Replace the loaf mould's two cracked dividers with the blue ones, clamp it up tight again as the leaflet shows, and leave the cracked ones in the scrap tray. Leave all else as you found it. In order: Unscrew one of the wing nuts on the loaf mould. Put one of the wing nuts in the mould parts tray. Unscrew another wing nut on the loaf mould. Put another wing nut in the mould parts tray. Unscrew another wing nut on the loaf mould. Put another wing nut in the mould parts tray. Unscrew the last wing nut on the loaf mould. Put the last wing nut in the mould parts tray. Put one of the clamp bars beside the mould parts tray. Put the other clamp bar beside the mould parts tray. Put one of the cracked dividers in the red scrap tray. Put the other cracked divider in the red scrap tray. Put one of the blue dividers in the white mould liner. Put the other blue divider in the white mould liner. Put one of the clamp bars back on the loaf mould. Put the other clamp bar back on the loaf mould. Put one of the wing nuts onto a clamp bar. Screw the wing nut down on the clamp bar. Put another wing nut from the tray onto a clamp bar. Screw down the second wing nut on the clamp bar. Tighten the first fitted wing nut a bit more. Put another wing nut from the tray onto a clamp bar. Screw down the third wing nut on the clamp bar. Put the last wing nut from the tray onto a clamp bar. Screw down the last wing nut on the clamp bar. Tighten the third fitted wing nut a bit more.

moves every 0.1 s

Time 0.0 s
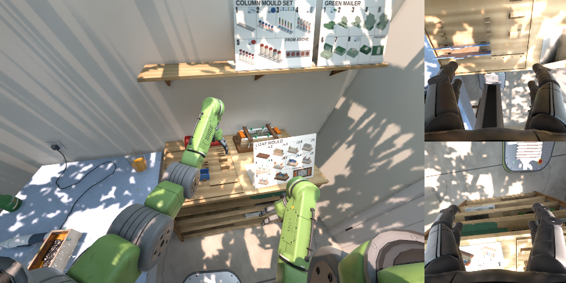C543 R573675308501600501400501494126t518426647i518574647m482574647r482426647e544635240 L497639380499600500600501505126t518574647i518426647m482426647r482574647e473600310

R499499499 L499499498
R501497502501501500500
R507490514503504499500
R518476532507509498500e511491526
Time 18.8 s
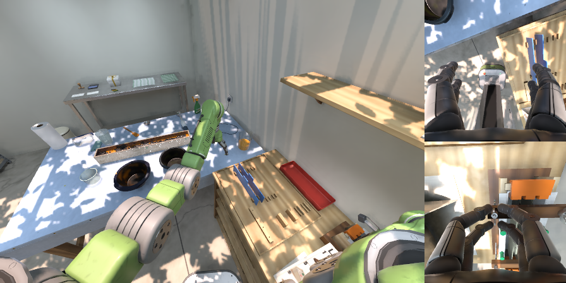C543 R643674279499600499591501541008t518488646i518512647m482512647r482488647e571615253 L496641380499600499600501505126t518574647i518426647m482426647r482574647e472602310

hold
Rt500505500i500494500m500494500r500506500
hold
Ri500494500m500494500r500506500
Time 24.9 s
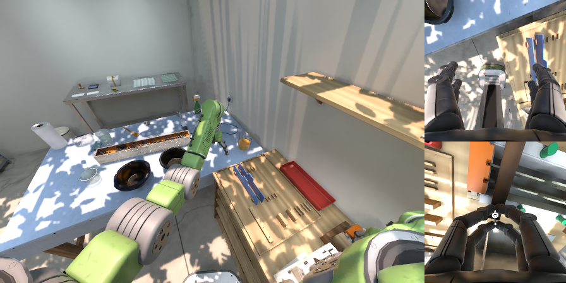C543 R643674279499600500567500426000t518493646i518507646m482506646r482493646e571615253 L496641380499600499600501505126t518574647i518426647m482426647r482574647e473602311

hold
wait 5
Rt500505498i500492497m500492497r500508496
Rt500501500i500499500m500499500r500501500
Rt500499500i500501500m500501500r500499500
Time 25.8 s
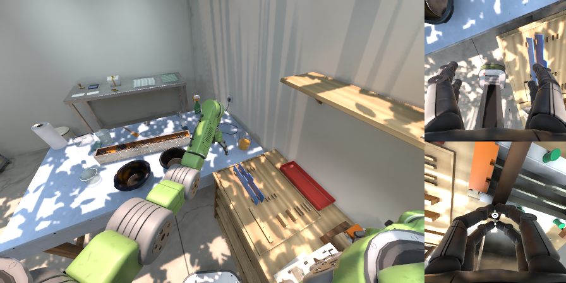C543 R643674279499600499569500428000t518492646i518508646m482507647r482492647e571615253 L496641380499600499600501505126t518574647i518426647m482426647r482574647e473602311

Rt500498500i500502500m500502500r500499500
Rt500498499i500502499m500502499r500499499
Rt500498499i500503499m500502499r500498499
Rt500492500i500508500m500509500r500490499
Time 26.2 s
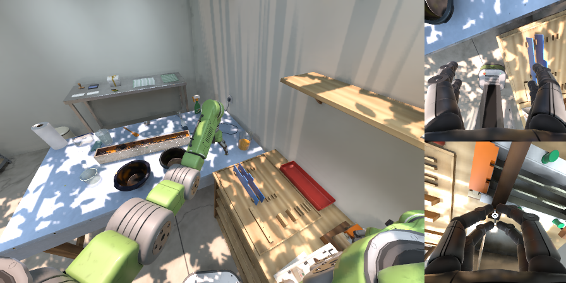C543 R643673279499600500569500428005t518489646i518510646m482510646r482490646e571614253 L496641380499600499600501505126t518574647i518426647m482426647r482574647e472602311

Rt500489501i500512501m500512501r500487500
hold
Rr500494500
Rm500503500r500498500
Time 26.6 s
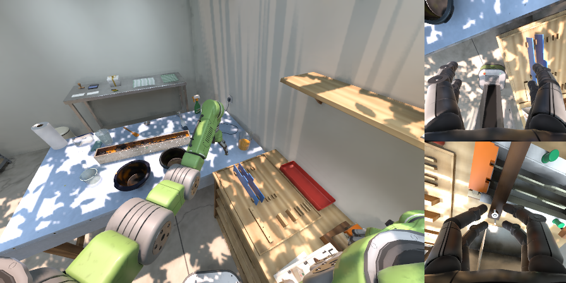C543 R643673279499600500569500428026t518479647i518521647m482520647r482478646e571614253 L496641380499600499600501505126t518574647i518426647m482426647r482574647e472602311

hold
R499499499500508500500t501499500
R499499499500521500500
R499499499501535500500
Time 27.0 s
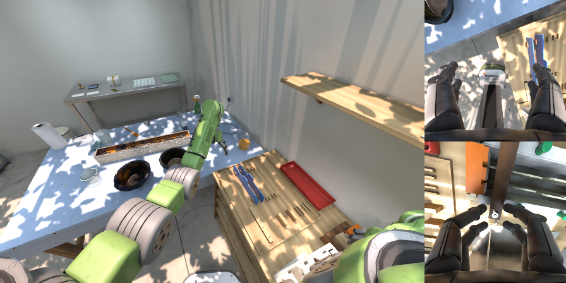C543 R643673279499600500553500416028t519478647i518522647m482522647r482478646e571615253 L496641380499600499600501505126t518574647i518426647m482426647r482574647e473602311

R499499499501545500500
R499500499500550500500
R499500499500551500500
R499499499500552500500
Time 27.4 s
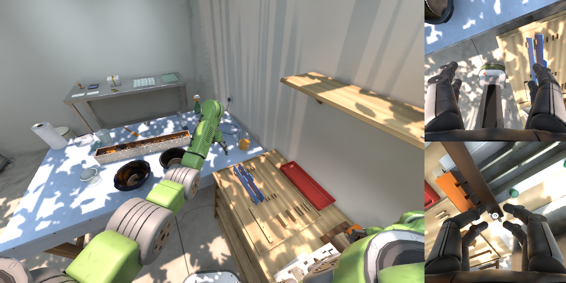C543 R644674279499600501485501401028t519478647i518522647m482522647r482478646e571619253 L496641380499600499600501505126t518574647i518426647m482426647r482574647e472602311

R498498499500552500500
R498499499500552500500
R499500499500551500500
R499500499500551500500
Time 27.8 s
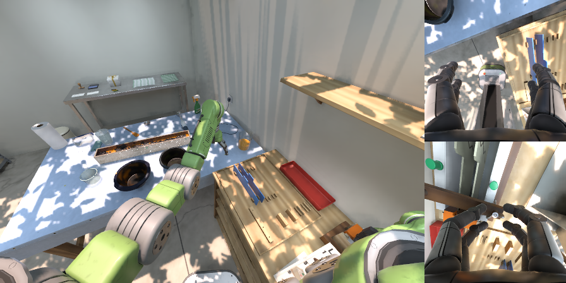C543 R644674279500600501421501438028t519478647i518522647m482522647r482478646e572622253 L496641380499600499600501505126t518574647i518426647m482426647r482574647e473602311

R499499499500551500500
R499499499500552500500
R499499499500552500500
R499500499500551500500
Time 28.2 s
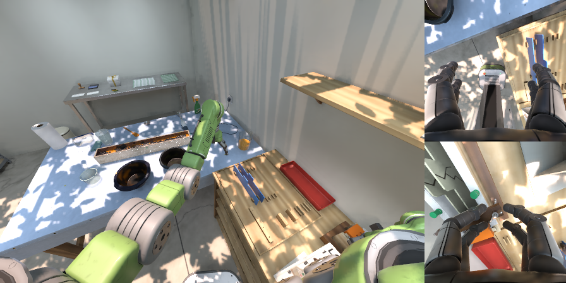C543 R644674279501600501400501508028t519478647i518522647m482522647r482478646e572626253 L496641380499600499600501505126t518574647i518426647m482426647r482574647e472602311

R498500498500551500500
R499499499500548500500
R499499499500542500500
R499499499500530500500
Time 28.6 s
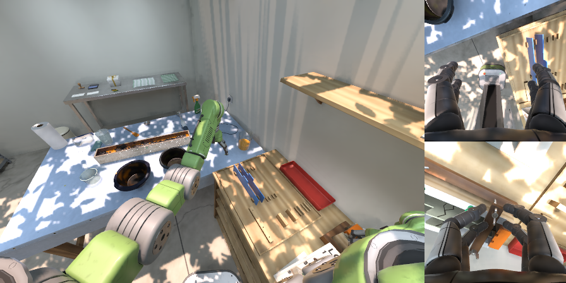C543 R644674279501600500426501567028t519478647i518522647m482522647r482478646e573629253 L496641380499600499600501505126t518574647i518426647m482426647r482574647e472602311

R499499498500515500500
hold
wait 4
R498499499
hold
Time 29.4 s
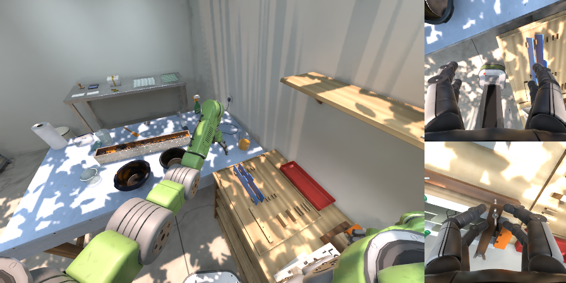C543 R644674278501600500431501572028t519478647i518522647m482522647r482478646e573630253 L496641380499600499600501505126t518574647i518426647m482426647r482574647e472602311

hold
R499499498
hold
Rt500503500i500496500m500496500r500502501
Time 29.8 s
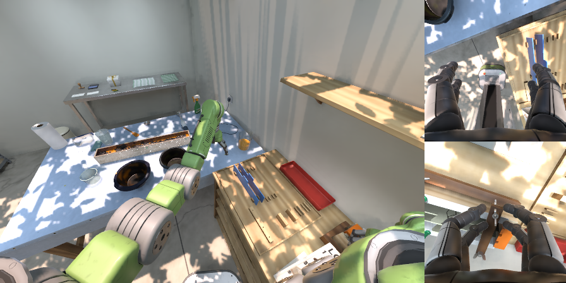C543 R644674278501600500431501572028t519478647i518522647m482522647r482478646e573630253 L496641380499600499600501505126t518574647i518426647m482426647r482574647e472602311

Rt500505500i500494500m500494500r500504501
Rt500505500r500505500
Rt500505500i500494500m500494500r500506500
Rt500505500i500494500m500494500r500506500
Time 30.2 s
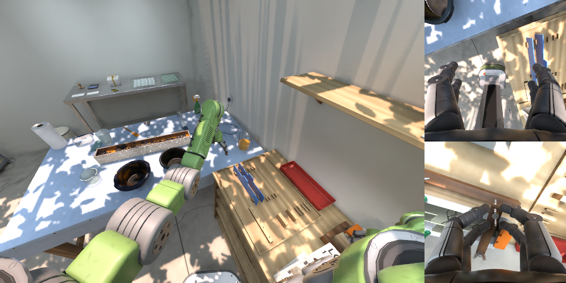C543 R644674278501600500431501572015t519484647i518515647m482515647r482483647e573630253 L496641380499600499600501505126t518574647i518426647m482426647r482574647e472602311

Rt500505500i500494500m500494500r500506500
Rt500505500i500494500m500494500r500506500
Rt500505500i500494500m500494500r500506500
Rt500505500i500494500m500494500r500506500
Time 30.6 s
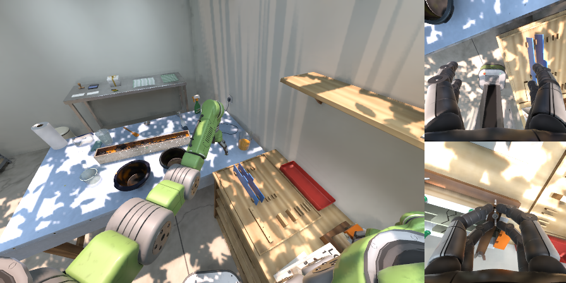C543 R644674278501600500431501572002t519490647i518509647m482509647r482490647e573630253 L496641380499600499600501505126t518574647i518426647m482426647r482574647e472602311

Rt500505500i500495500m500495500r500506500
R499499499500498500500t500501500i500497499m500497499r500503499
R499499499500485500500t500504497i500491495m500491495r500508495
R499499499500471500500t500508495i500485492m500485492r500515492e500491500
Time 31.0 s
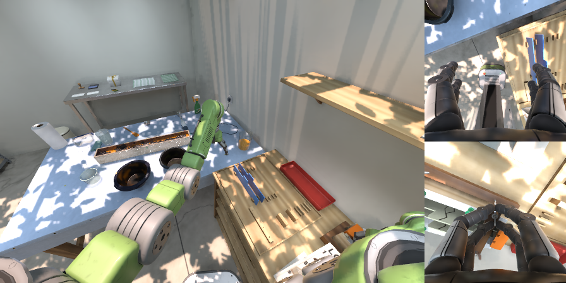C543 R643674278501600500421501562000t519493646i518506647m482507647r482491647e573630253 L496641380499600499600501505126t518574647i518426647m482426647r482574647e473602311

R499498499500459500500t500511495i500482491m500483491r500518491
R500497499501452500500i500484492
R499497499501449500500t499509496
R499497500500448500500r500518491
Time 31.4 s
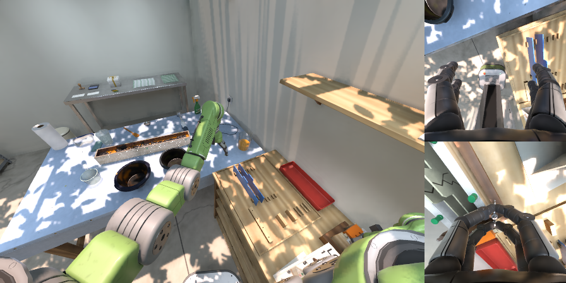C543 R643675279500600501400500498000t519495645i518505646m482506646r482492647e572627253 L496642380499600499600501505126t518574647i518426647m482426647r482574647e472603311

R499497500500448499500i500485492r500517492
R499497500500448499500
R499497500500448500500
R498497501500449500500
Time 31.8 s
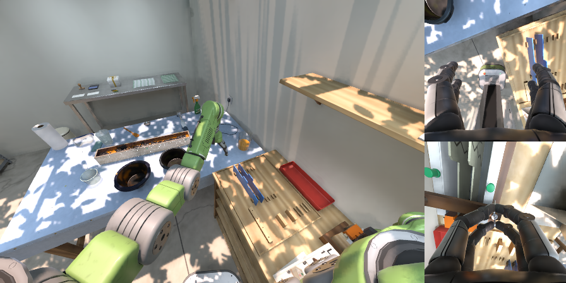C543 R644675279500600500428500430000t519495646i518504646m482506646r482492647e571624253 L496642380499600499600501505126t518574647i518426647m482426647r482574647e472603311

R498497501501449500500
R497497500501448500500
R497497500500448500500
R497497500500448500500
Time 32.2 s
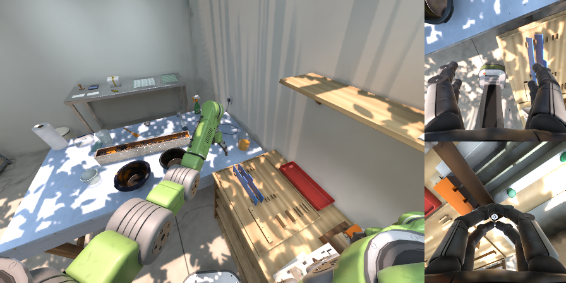C543 R643675279499600500494500400000t519495645i518504646m482506646r482492647e570620253 L496642380499600499600501505126t518574647i518426647m482426647r482574647e471603310

R496497500500448500500
R496497499501449500500
R496497499501454500500
R495496498500463500500
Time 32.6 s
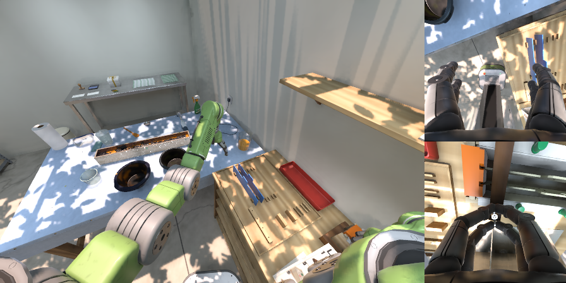C543 R643675279499600500559500420000t519495645i518504646m482506646r482492647e570617252 L496643380499600499600501505126t518574647i518426647m482426647r482574647e471603310

R495496498500478500500e500500501
hold
hold
hold
hold
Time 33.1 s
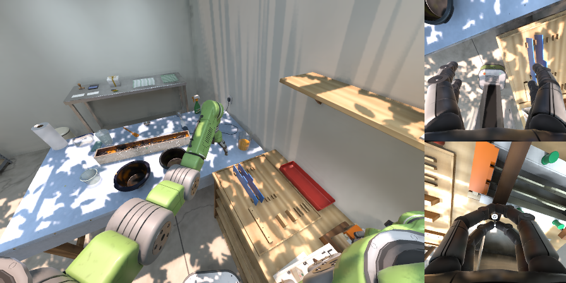C543 R643674279499600500569500428000t519495645i518504646m482506646r482492647e569617252 L496642380499600499600501505126t518574647i518426647m482426647r482574647e471603310

R498498498500500500500
hold
hold
hold
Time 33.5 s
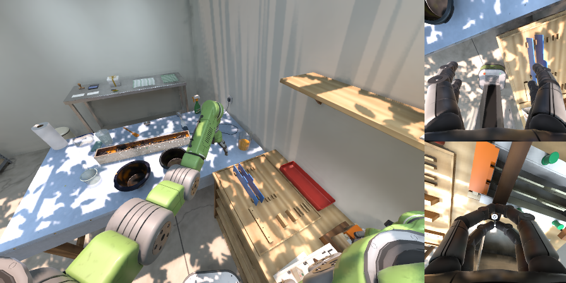C543 R643674279499600500570500429000t519495645i518504646m482506646r482492647e570617252 L496642380499600499600501505126t518574647i518426647m482426647r482574647e472603310

R499499499500500500500
hold
hold
hold
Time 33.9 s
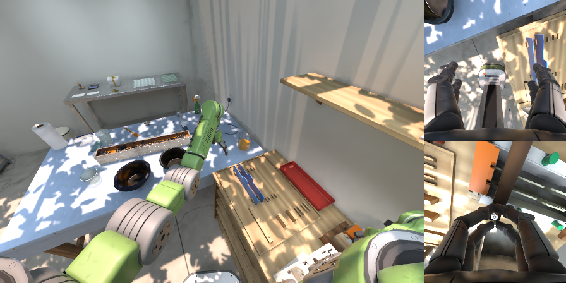C543 R644675279499600499570500429000t519495645i518504646m482506646r482492646e571617253 L496642380499600499600501505126t518574647i518426647m482426647r482574647e472603310

R499499499500500500500
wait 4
Rt499506497i500488494m500486493r500515493
Rt499498499i500499498m500497497r500505497
Rt499487501i500512501m500510500r500492500
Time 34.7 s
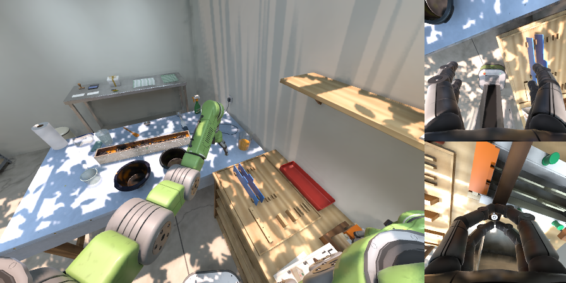C543 R644675279499600499570500429000t519493645i518504645m482507646r482491646e571617253 L496642380499600499600501505126t518574647i518426647m482426647r482574647e472603310

Rt499484501i500518501m500516500r500486500
Rt500484501i500519501m500517500r500485500
Rt500493501i500511501m500510501r500491501
Rt500498500i500504500r500497500
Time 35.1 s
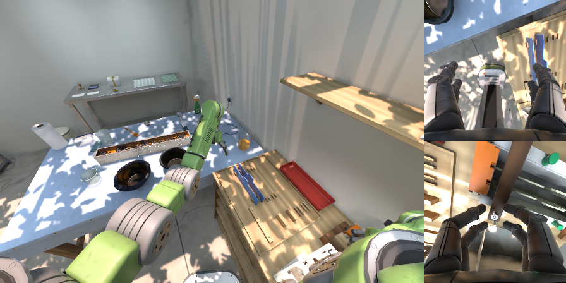C543 R644675279499600499570500429029t518477647i518522647m482523646r482478647e572617253 L496642380499600499600501505126t518574647i518426647m482426647r482574647e472603310

hold
R498499499501508500500m500499500
R497497498501522500500
R496497497500535500500
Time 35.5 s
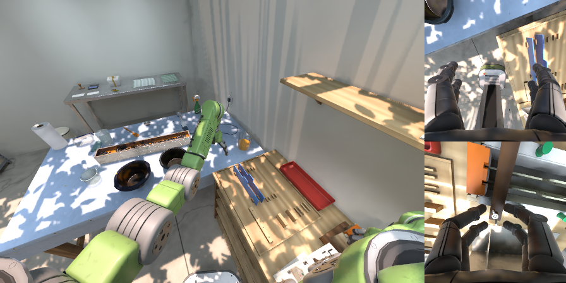C543 R643674279499600500554501416029t518478646i518522646m482522647r482478646e571618253 L496642380499600499600501505126t518574647i518426647m482426647r482574647e472603310

R497498498500544500500
R498499499500549500500
R500499499500551500500
R500499499500552500500
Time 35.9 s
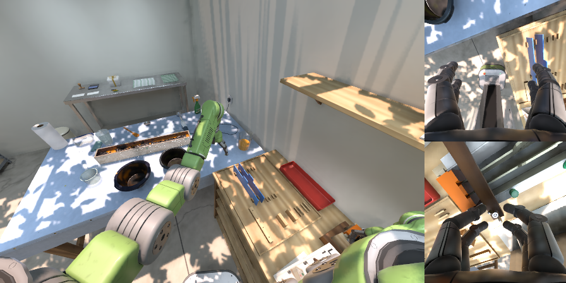C543 R643674279499600501496501400029t518478646i518522646m482522647r482478646e571621253 L496642380499600499600501505126t518574647i518426647m482426647r482574647e473603310

R499499499500552500500
R499499499500551500500
R499499499500551500500
R499500499500551500500
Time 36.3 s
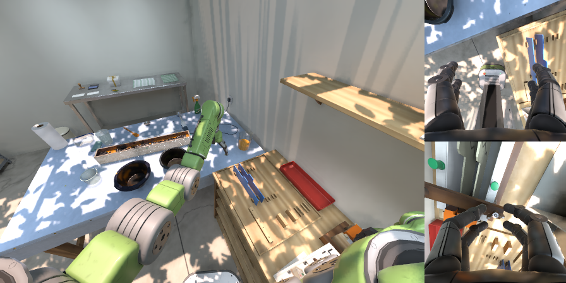C543 R644674279500600501423501437029t518478646i518522646m482522647r482478646e572624253 L496642380499600499600501505126t518574647i518426647m482426647r482574647e472603310

R499500499500552500500
R499499499500552500500
R499499499500552500500
R500499499500551500500
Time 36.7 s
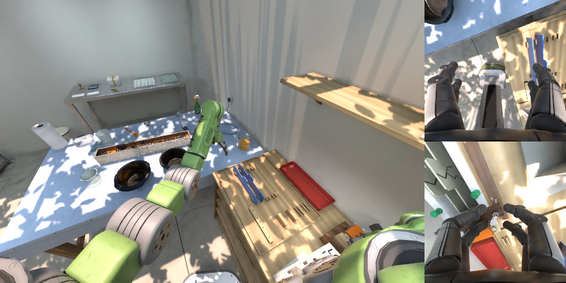C543 R644674279501600501400501507029t518478646i518522646m482522647r482478646e572628253 L496642380499600499600501505126t518574647i518426647m482426647r482574647e472603310

R500500499500551500500
R499500499500549500500
R499499499500543500500
R499499499500531500500
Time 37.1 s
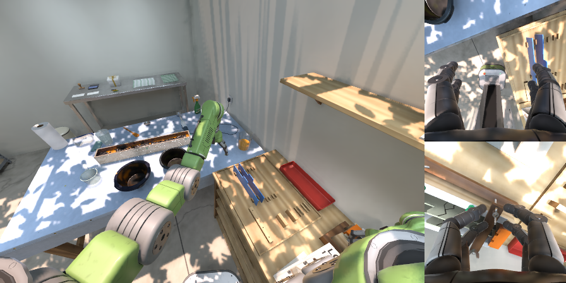C543 R644674279501600500425501566029t518478646i518522646m482522647r482478646e573631253 L496642380499600499600501505126t518574647i518426647m482426647r482574647e472603310

R499499499500516500500
R499499499
hold
hold
Rt500504500i500495500m500495500r500505500
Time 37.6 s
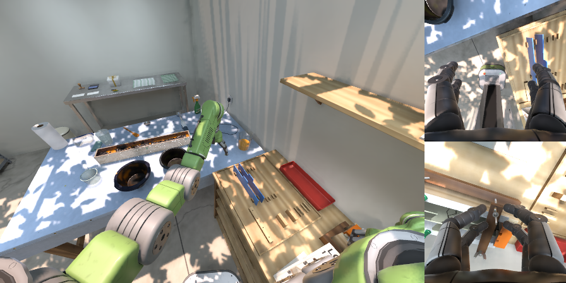C543 R644674279501600500431501572028t518478646i518522646m482522647r482478646e574632254 L496642380499600499600501505126t518574647i518426647m482426647r482574647e472603310

hold
Rt500504500m500495500
Rt500504500i500495500m500495500r500505500
Rt500504500i500495500m500495500r500505500
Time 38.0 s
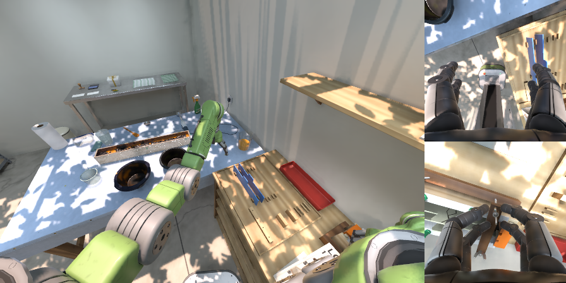C543 R644674279501600500431501572017t518483646i518516647m482516647r482484646e574632254 L496642380499600499600501505126t518574647i518426647m482426647r482574647e472603310

Rt500504500i500495500m500495500
Rt500504500i500495500m500495500r500505500
Rt500504500i500495500m500495500r500505500
Rt500504500i500495500m500495500r500505500
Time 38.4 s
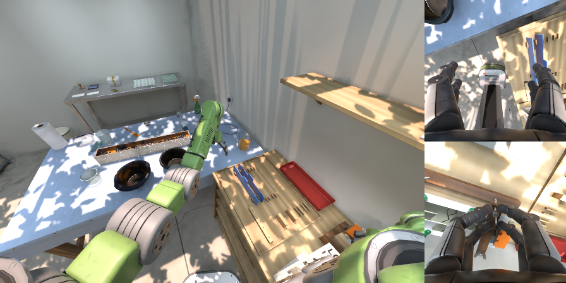C543 R644674279501600500431501572006t518488646i518511647m482510647r482489647e574632254 L496642380499600499600501505126t518574647i518426647m482426647r482574647e472603310

Rt500504500i500495500m500495500r500505500
Rt500504500i500495500m500499500r500505500
Rt500504500i500499500r500505500
R499499498500493500500t500501499i500497498m500496498r500502499
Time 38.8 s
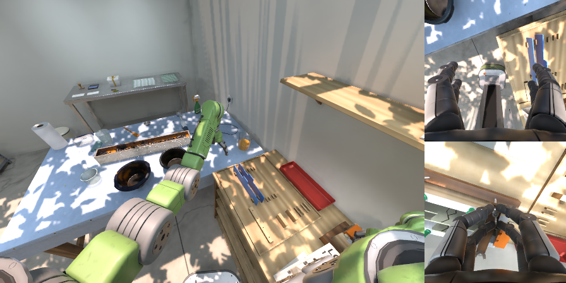C543 R644674278501600500430501572001t518492647i518509647m482510647r482494647e574632253 L496642380499600499600501505126t518574647i518426647m482426647r482574647e472603310

R499499498500480500500t500504498i500492496m500490496r500506497
R499499499500466500500t500506496i500485493m500485493r500511494
R499499499500456500500t500507496i500484492m500485493r500513493
R499498498500450500500t500507497i500485493
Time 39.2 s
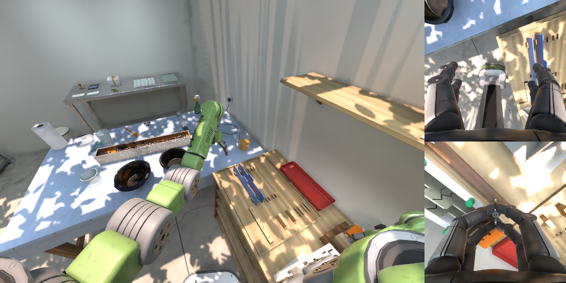C543 R644674279500600500404500528000t518493645i518508646m482507646r482494646e573630253 L496642380499600499600501505126t518574647i518426647m482426647r482574647e472603310

R499498497501448500500m500487494r500512494
R500498497501448500500
R500498497500448499500
R500498497500448499500
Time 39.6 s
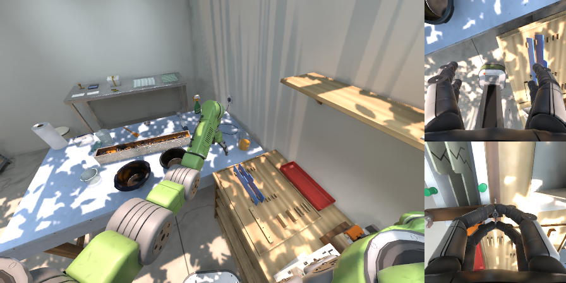C543 R644674279500600501411500455000t518493646i518508646m482507646r482494646e573627253 L497642380499600499600501505126t518574647i518426647m482426647r482574647e473603310

R500498497500448499500
R501498497500448500500e499488500
R501498498500448500500
R501498498501448499500
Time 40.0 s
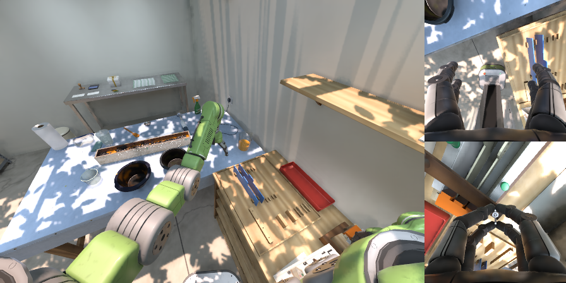C543 R643676279499600500465500406000t518493646i518508646m482507646r482494646e572624253 L497643380499600499600501505126t518574647i518426647m482426647r482574647e473603310

R501497498501448499500
R501497498500448499500
R501497499500448500500
R501497499500451500500m500488495
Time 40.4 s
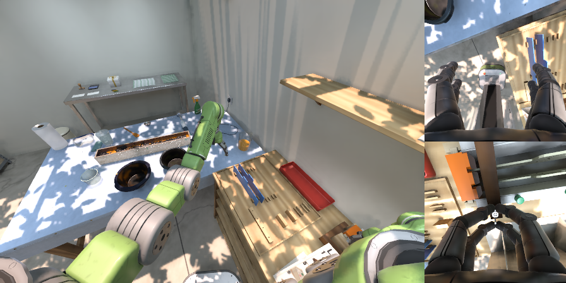C543 R643675279499600500538500407000t518493646i518507646m482506646r482494646e571620253 L497643380499600499600501505126t518574647i518426647m482426647r482574647e473603310

R501497499500457500500
R501497499501468499500
R501498500501483499500
hold
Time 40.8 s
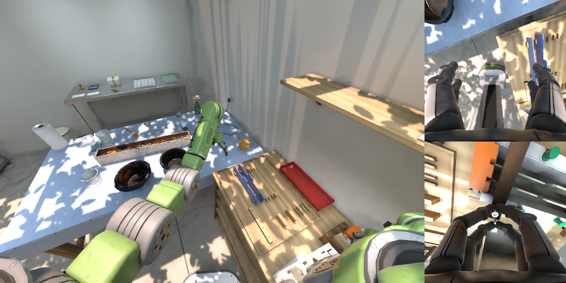C543 R643675279499600500569501428000t518493646i518507646m482506646r482493646e571619253 L497643380499600499600501505126t518574647i518426647m482426647r482574647e473603310

hold
hold
hold
R501495500 L499497499
hold
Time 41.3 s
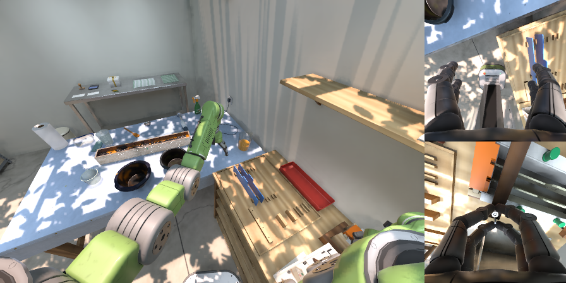C543 R643675279499600500569501428000t518493646i518507646m482506647r482493646e571618253 L497642380499600499600501505126t518574647i518426647m482426647r482574647e473603311

hold
hold
hold
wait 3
R501495500
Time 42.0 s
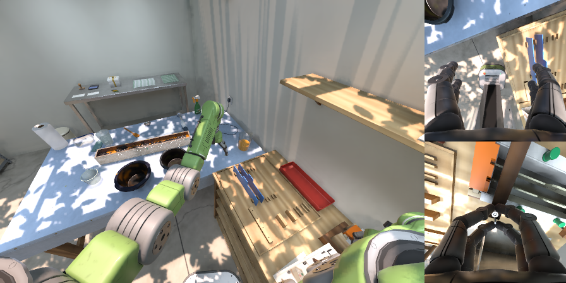C543 R643675279499600500569501428000t518493646i518507646m482506647r482493646e571618253 L496642380499600499600501505126t518574647i518426647m482426647r482574647e472603311

R500494500
Rm500489495r500514493
hold
hold
hold
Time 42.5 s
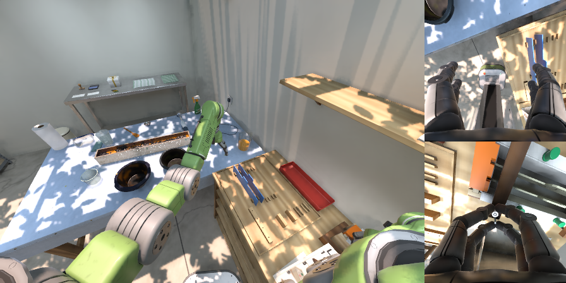C543 R642675279499600500569501428000t518493646i518507646m482506647r482494646e570618252 L496642380499600499600501505126t518574647i518426647m482426647r482574647e472603310

hold
hold
hold
hold
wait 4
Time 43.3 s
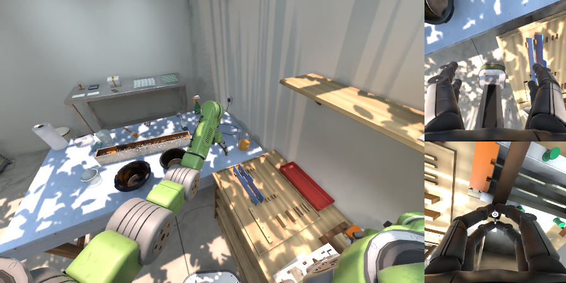C543 R642675279499600500569501428000t518493646i518507646m482506647r482494646e570618252 L496642380499600499600501505126t518574647i518426647m482426647r482574647e472603310

hold
hold
hold
hold
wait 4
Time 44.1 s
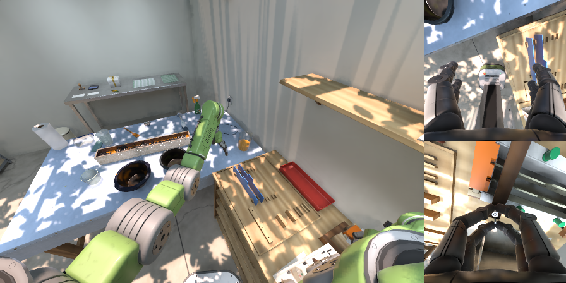C543 R642675279499600500569501428000t518493646i518507646m482506647r482494646e570618252 L496642380499600499600501505126t518574647i518426647m482426647r482574647e472603310

hold
hold
hold
R499499499500500500500
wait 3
R499498499t500505498i500490496m500493497r500510496
Rt500502499i500497499m500498499r500503499
Rt500499500i500501500m500501500r500499500
Rt500499500i500501500m500501500r500499500
